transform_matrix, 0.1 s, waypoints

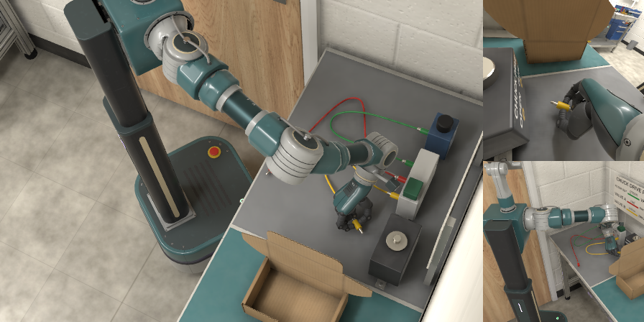R 282 -572 15, -3 -42 -91, -100 6 0, 1, tips 18 35 105, 18 58 107, 7 44 64, -10 41 58, -21 40 53. Base. Camera -146 -1154 1845, 13 44 -89, 88 -46 -10
matrix: -0.058 -0.998 -0.025 0.282 -0.906 0.063 -0.419 -0.572 0.419 -0.001 -0.908 0.015; gripper: 0.001; thumb: 0.018 0.035 0.105; index: 0.018 0.058 0.107; middle: 0.007 0.044 0.064; ring: -0.010 0.041 0.058; little: -0.021 0.040 0.053
base: 0.000 0.000 0.000

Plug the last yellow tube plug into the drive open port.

matrix: 0.041 -0.996 0.073 0.284 -0.913 -0.067 -0.403 -0.572 0.407 -0.051 -0.912 0.049; gripper: 0.000; thumb: 0.019 0.044 0.101; index: 0.020 0.047 0.101; middle: 0.007 0.044 0.062; ring: -0.010 0.041 0.056; little: -0.021 0.041 0.051
